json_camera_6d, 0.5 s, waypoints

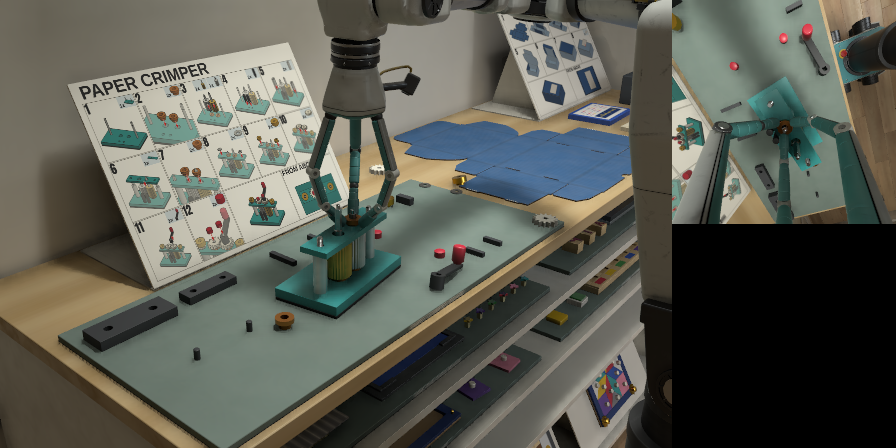R 22 -11 971, -1 90 43, -7 43 -90, 18, tips 0 -14 199, 14 9 199, -13 8 199. Base. Camera 485, -1 -92 -40
{"arm": {"position": [0.022, -0.011, 0.971], "rotation": [0.998, 0.035, -0.059, -0.069, 0.425, -0.902], "gripper": 0.018, "thumb": [0.000, -0.014, 0.199], "index": [0.014, 0.009, 0.199], "middle": [-0.013, 0.008, 0.199]}, "base": [0.000, 0.000, 0.000]}

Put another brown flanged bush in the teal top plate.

{"arm": {"position": [0.023, -0.009, 0.973], "rotation": [0.998, 0.035, -0.060, -0.069, 0.427, -0.902], "gripper": 0.029, "thumb": [0.000, -0.023, 0.199], "index": [0.021, 0.013, 0.199], "middle": [-0.020, 0.012, 0.199]}, "base": [0.000, 0.000, 0.000]}
